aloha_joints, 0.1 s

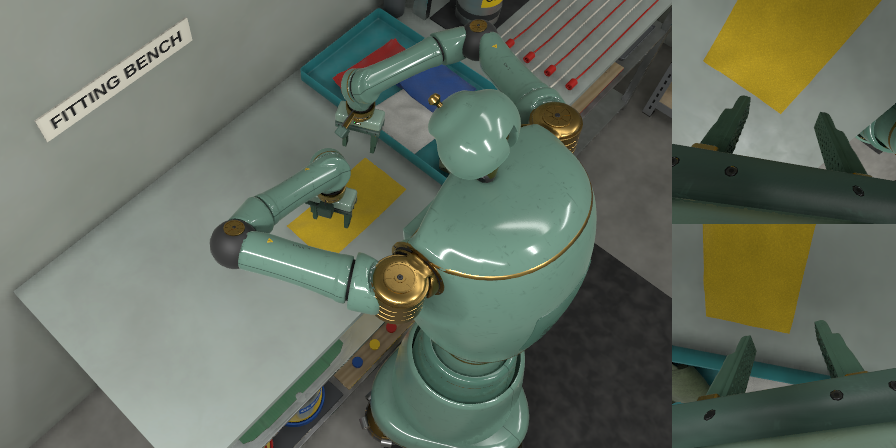R joints 95 29 -95 99 116 -98 -16, 516 -105 883, -4 3 -100, 90 43 -3, 61. L joints 102 31 -106 122 108 -89 52, 418 97 881, 0 -2 -100, -91 -42 1, 67. Torso joints 287. Base. Camera -161 704 2330, 34 -36 -87, -72 -69 1
[1.784, 0.548, -1.858, 2.128, 1.893, -1.553, 0.912, 0.61, 1.658, 0.514, -1.665, 1.724, 2.028, -1.712, -0.272, 0.56, 0.287, 0.000, 0.000, 0.000]

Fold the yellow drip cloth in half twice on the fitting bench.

[1.784, 0.509, -1.884, 2.151, 1.836, -1.521, 1.119, 0.58, 1.621, 0.478, -1.635, 1.672, 1.998, -1.714, -0.424, 0.56, 0.287, 0.000, 0.000, 0.000]
